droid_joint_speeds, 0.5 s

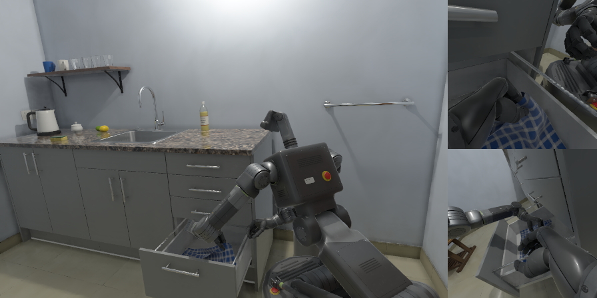R joints 46 16 -95 116 -29 -38 122, 239 214 481, -32 86 -41, 94 34 -1, 21, tips 15 28 124, 21 64 125, 4 65 125, -12 65 122, -28 67 109. L joints 38 49 -27 74 -75 85 121, 389 305 351, -61 -28 -74, -43 90 0, 0, tips 14 -37 125, 17 -52 126, 4 -48 126, -13 -47 122, -27 -49 109. Torso joints 11. Camera -811 829 1250, 88 -41 -24, -43 -90 -6

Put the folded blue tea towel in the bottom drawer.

[0.02, 0.13, -0.02, 0.06, -0.01, 0.21, 0.03, 0.78, 0.000, 0.000, 0.000, 0.000, 0.000, 0.000, 0.000, 0.000, 0.000, 0.000, 0.000, 0.000, 0.000, 0.000, 0.000, 0.00, 0.00, 0.00, -0.01, 0.00, 0.00, 0.00, 1.00, 0.000, 0.000, 0.000, 0.000, 0.000, 0.000, 0.000, 0.000, 0.000, 0.000, 0.000, 0.000, 0.000, 0.000, 0.000, 0.001]
